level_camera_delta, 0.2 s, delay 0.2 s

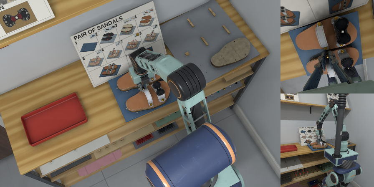R -55 1356 620, 0 100 0, 91 0 41, 12. Base. Camera 1428, -5 92 40, 100 5 0

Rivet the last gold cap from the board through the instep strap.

R500502500500500500495 B500500500
